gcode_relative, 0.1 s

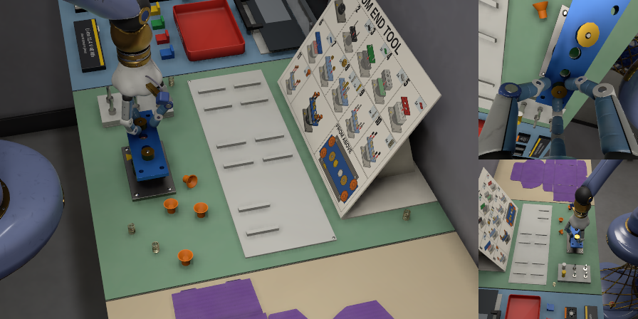R 404 93 95, 0 0 -100, -98 20 0, 27, tips 0 -21 146, 17 10 145, -21 10 146. Base. Camera 231 -1067 1092, 22 69 -69, 95 -30 0

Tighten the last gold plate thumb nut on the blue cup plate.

G91 G1 X0.0 Y0.0 Z0.0 A0.0 B0.0 C0.0 S22.0
M100 (thumb) 0.0 1.0 0.0
M100 (index) -1.3 -0.3 -0.3
M100 (middle) 1.6 -0.5 -0.4
